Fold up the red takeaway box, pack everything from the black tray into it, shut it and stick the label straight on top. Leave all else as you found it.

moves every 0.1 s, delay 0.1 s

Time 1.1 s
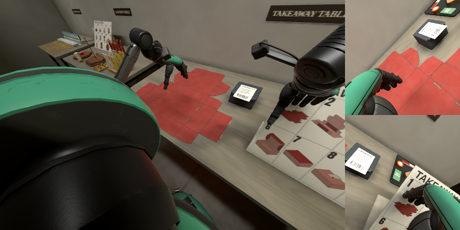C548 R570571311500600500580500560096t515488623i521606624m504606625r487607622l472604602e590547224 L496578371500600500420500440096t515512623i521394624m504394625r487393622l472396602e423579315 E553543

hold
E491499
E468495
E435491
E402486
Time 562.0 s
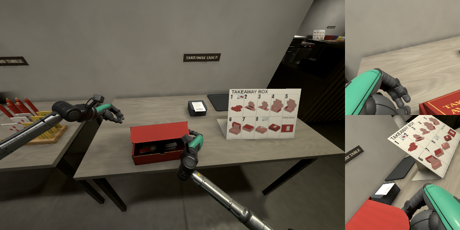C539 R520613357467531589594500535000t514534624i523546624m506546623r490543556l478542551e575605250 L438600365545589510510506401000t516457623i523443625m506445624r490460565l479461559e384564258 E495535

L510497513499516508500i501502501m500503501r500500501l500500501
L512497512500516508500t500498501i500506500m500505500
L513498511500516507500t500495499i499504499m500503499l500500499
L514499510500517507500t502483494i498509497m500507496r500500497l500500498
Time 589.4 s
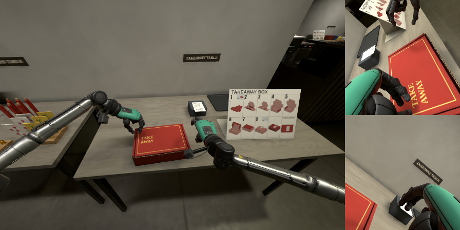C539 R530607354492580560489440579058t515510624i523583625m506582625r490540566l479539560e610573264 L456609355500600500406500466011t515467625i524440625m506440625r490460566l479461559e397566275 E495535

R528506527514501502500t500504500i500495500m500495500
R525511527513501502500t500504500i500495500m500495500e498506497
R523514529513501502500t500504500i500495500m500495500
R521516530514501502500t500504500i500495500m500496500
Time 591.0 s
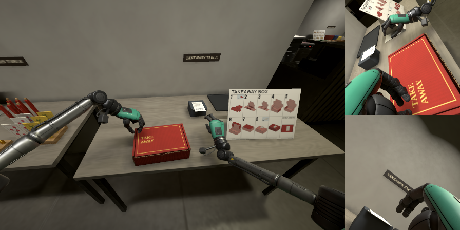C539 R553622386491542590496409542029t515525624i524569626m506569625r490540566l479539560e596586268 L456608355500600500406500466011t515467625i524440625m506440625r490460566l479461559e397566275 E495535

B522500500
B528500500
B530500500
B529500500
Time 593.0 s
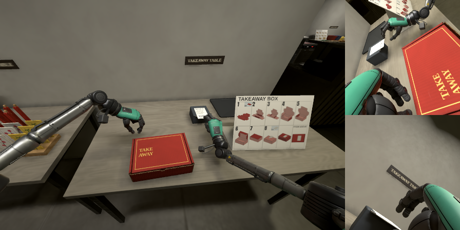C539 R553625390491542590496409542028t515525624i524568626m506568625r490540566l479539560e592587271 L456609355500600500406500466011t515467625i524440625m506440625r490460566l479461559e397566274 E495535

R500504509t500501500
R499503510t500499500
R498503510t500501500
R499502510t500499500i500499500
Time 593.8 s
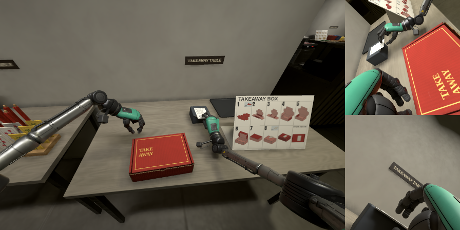C539 R552627399491542590496409542023t515527624i524566625m506566625r490540566l479539559e584587278 L456609355500600500406500466011t515467625i524440625m506440625r490460566l479461559e397566274 E495535

R499500508
R500499506
hold
hold
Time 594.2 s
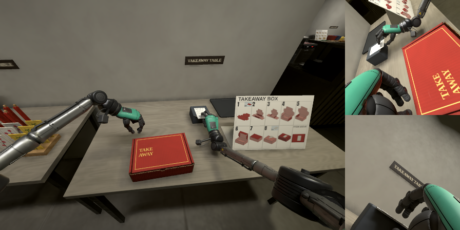C539 R552628402491542590496409542024t515527624i524566626m506566625r490540567l479539560e580586281 L456609355500600500406500466011t515467625i524440625m506440625r490460566l479461559e397566274 E495535

hold
R500500500500501500500t500505500i500494500m500495500
hold
Ri500494500m500495500
Rt500504500i500494500m500495500
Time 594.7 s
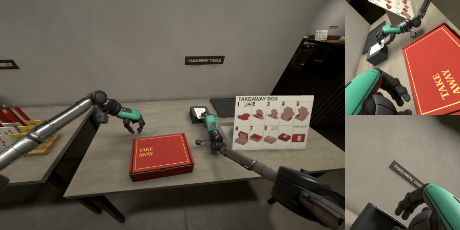C539 R552628402492542590496409542016t515531624i524561626m506562625r490540567l479539560e580587281 L456609355500600500406500466011t515467625i524440625m506440625r490460566l479461559e397566274 E495535

Rt500504500i500494500m500495500
Rt500504500i500494500m500495500
Rt500504500i500493499m500495500
Rt500504500m500495500
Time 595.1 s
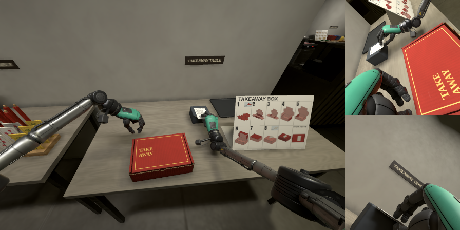C539 R552628402492542590496409542005t515535624i524555626m506556625r490540567l479539560e580587281 L456609355500600500406500466011t515467625i524440625m506440625r490460566l479461559e397566274 E495535

Rt500504500i499499499m500495500
Rt500504500
Rt500504499i499496499m500498499r500500499l500500499
R501500499t501510496i499492498m500495496r500500497l500500498
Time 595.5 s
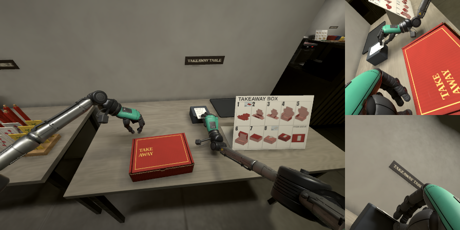C539 R552628402492542590496409542001t515538625i524554625m506553626r490540567l479539560e580587281 L456609355500600500406500466011t515467625i524440625m506440625r490460566l479461559e397566275 E495535

R501500498t501515494i498490497m499492495l501500497
R500499498t501515494i497490496m499491495r500500497
R500499496r500500497l501501497
R501499495r500500497
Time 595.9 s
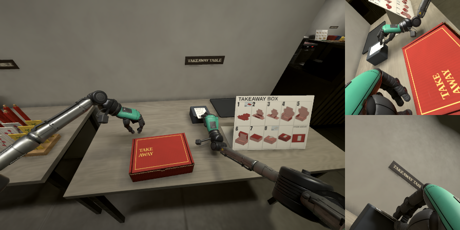C539 R552627402492542591496409542000t515540624i524552626m506552625r490540563l479539557e581587280 L456609355500600500406500466011t515467625i524440625m506440625r490460566l479461559e397566274 E495535

R501499494r500500497l500500498
R501499493r500500497l500500498
R501498493l500500498
R501498495i498490496r500501497l500501498
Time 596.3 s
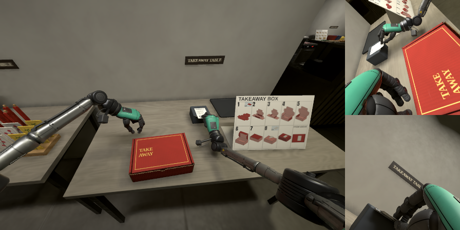C539 R552627400492542590496409542000t515540624i524552626m506552625r490540560l479540554e583587279 L456609355500600500406500466011t515467625i524440625m506440625r490460566l479461559e397566274 E495535

R500499498
R500499499
Rt501514495r499501499l500501498
hold
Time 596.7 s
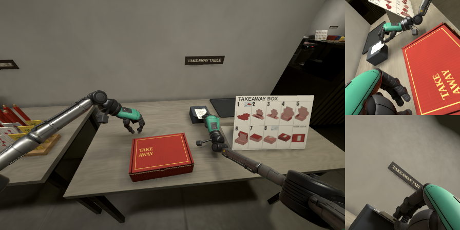C539 R552626399492542590496409542000t515540624i524551625m506551624r490541557l479541552e584587278 L456609355500600500406500466011t515467625i524440625m506440625r490460566l479461559e397566274 E495535

hold
R499497498t501515494i497492497m500494497r500501499
R500495496
R500492493
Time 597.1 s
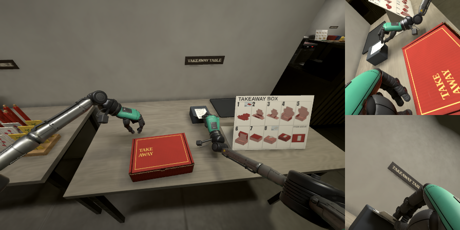C539 R552625399492542590496409542000t515540624i524551625m506551624r490542556l478541551e584587278 L456609355500600500406500466011t515467625i524440625m506440625r490460566l479461559e397566274 E495535

R501488492
R499485490
R499482489
R499482488501499500500
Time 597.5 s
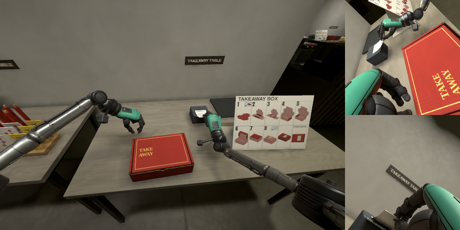C539 R552619394492542590496409542000t515541623i524551625m507551625r490542556l478541551e592586273 L456609355500600500406500466011t515467625i524440625m506440625r490460566l479461559e397566274 E495535

R499480489
R499481488502500500500
R499481488502500500500
R497482486502499501500
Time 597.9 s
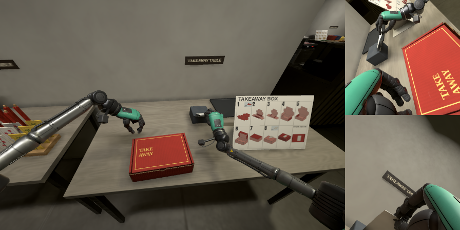C539 R551611389492540591496409540000t515541623i524551625m507551625r490542556l478541551e598584268 L456609355500600500406500466011t515467625i524440625m506440625r490460566l479461559e397566274 E495535

R496481486502499501500
R495483484502499500500
R494485483
R492487483502500500500
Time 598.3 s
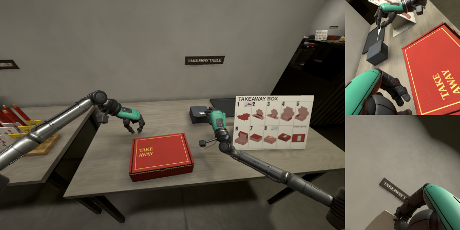C539 R549604383491538592496408538000t515541623i524551625m507551625r490542556l478541551e602583265 L456609355500600500406500466011t515467625i524440625m506440625r490460566l479461559e397566274 E495535

R491487483
R491489482501499500500
R490490482502499500500
R490491482502499501500
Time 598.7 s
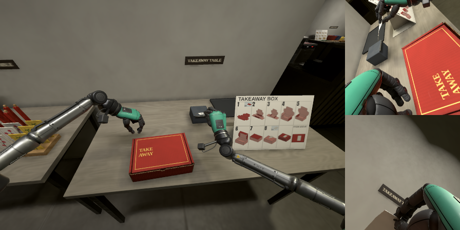C539 R545599375490536593495407536000t515541623i524551625m507551625r490542556l478541551e605582260 L456609355500600500406500466011t515467625i524440625m506440625r490460566l479461559e397566274 E495535

R490492483
R492493487501499500500e504496498
R495495491
R498498496
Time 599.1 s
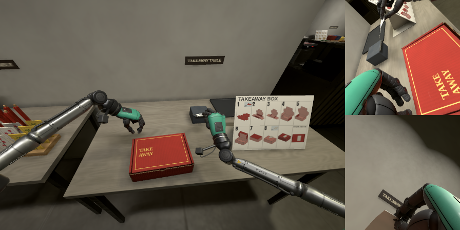C539 R542596369489534593496406534000t515541623i524551625m507551625r490542556l478541551e607581259 L456609355500600500406500466011t515467625i524440625m506440625r490460566l479461559e397566275 E495535

hold
hold
R494500494
R488500488501500500500
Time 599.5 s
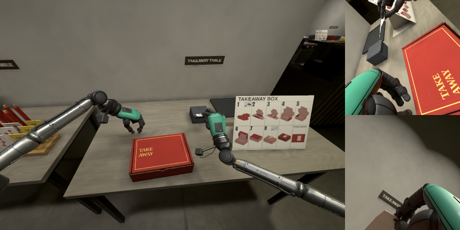C539 R541596368489534593495406534000t515541623i524551625m507551625r490542556l478541551e607581259 L456609355500600500406500466011t515467625i524440625m506440625r490460566l479461559e397566274 E495535

R482500483502500501500
R477500480
R476501478501499501500
R477501478501499501500
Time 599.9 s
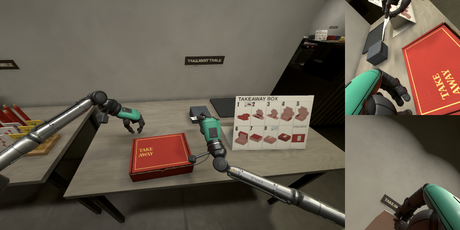C539 R531596359488533594496405532000t515541623i524551625m507551625r490542556l478541551e605585257 L456609355500600500406500466011t515467625i524440625m506440625r490460566l479461559e397566274 E495535

R478501480502500501500
R478502481
R478502482501499500500
R478502483501499500500
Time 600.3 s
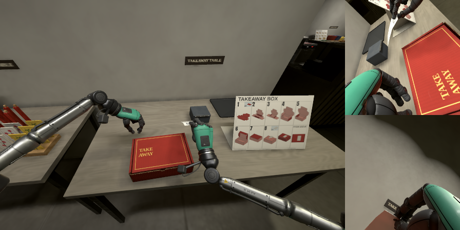C539 R521597351487531594497405530000t515541623i524551625m507551625r490542556l478541551e600590255 L456609355500600500406500466011t515467625i524440625m506440625r490460566l479461559e397566274 E495535

R478503483501499501500e489509500
R477504483
R478503483
R479504483501500500500
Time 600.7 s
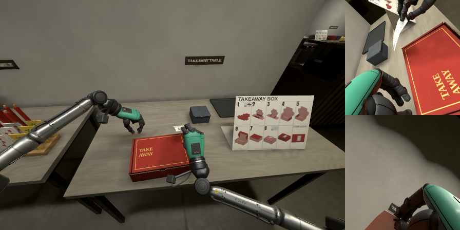C539 R511598344486530595498405530000t515541623i524551625m507551625r490542556l478541551e595594254 L456609355500600500406500466011t515467625i524440625m506440625r490460566l479461559e397566274 E495535

R480505484
R481506486501499501500
R484506489
R488505491
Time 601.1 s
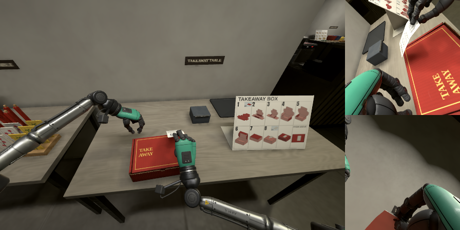C539 R504600338486528595498404528000t515541623i524551625m507551625r490542556l478541551e590598253 L456609355500600500406500466011t515467625i524440625m506440625r490460566l479461559e397566275 E495535

R490504492
R490504492
R490504493
R490504494
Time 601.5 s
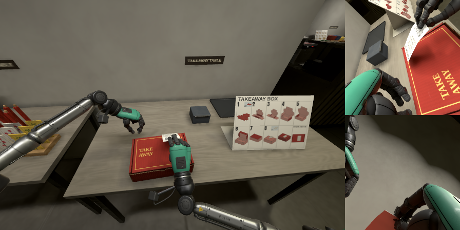C539 R499602334485528595498404528000t515541623i524551625m507551625r490542556l478541551e586601252 L456609355500600500406500466011t515467625i524440625m506440625r490460566l479461559e397566274 E495535

R490505494
R490506494
R490507495
R491508497
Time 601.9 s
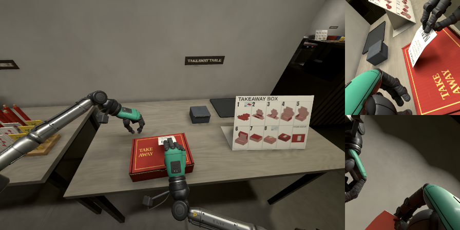C539 R495605332485528595498404528000t515541623i524551625m507551625r490542556l478541551e583602251 L456609355500600500406500466011t515467625i524440625m506440625r490460566l479461559e397566274 E495535

R494507498
R496506499
hold
hold
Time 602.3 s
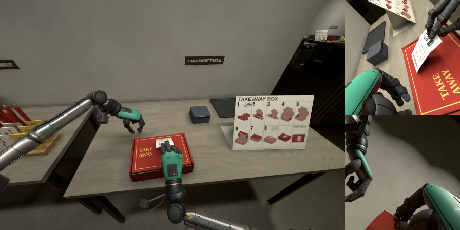C539 R492608332485528595498404528000t515541623i524551625m507551625r490542556l478541551e580603251 L456609355500600500406500466011t515467625i524440625m506440625r490460566l479461559e397566274 E495535

hold
R500501500 L504500499
R500503501 L509501497500501500500
R500504500 L514501495500502501500
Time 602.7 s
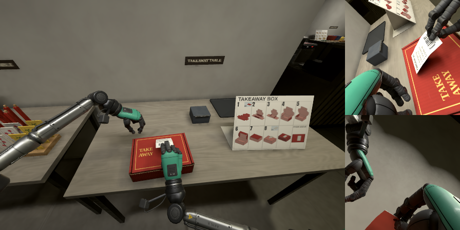C539 R492608332485528595498404528000t515541623i524551625m507551625r490542556l478541551e579603251 L458609355500600500406500467011t515467625i524440625m506440625r490460566l479461559e398566275 E495535

R500504500500499500500 L518501494500502501500
R500505500 L520500494499503501500
R500504500 L519501494
R500504498 L515500496500502500500
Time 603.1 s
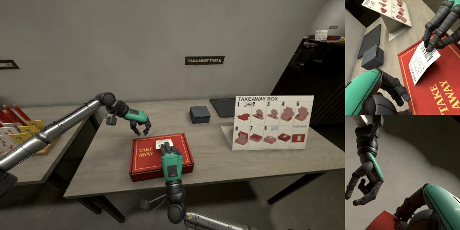C539 R492610332485528595498404528000t515541623i524551625m507551625r490542556l478541551e579603251 L466609352498600499405498470011t515467625i524440625m506440625r490460566l479461559e400567276 E495535

R500505496 L513501497
R501505496499500500500 L511501497500501500500
R501504497498500500500 L511501497499501501500
R501504497498500500500 L511501497
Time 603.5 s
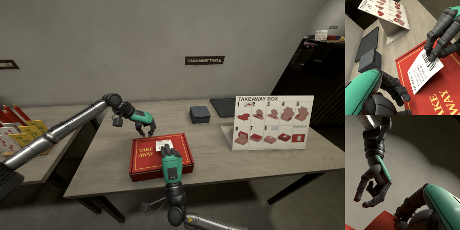C539 R492612330485529594498404529000t515541623i524551625m507551625r490542556l478541551e579604251 L470610351498600499404498472011t515467625i524440625m506440625r490460566l479461559e402568277 E495535

R501504497497500500500 L511501497500501500500
R500504497497500499500 L511501498500502500500
R500503497497500499500 L512501498
R501503498496500499500 L512502499
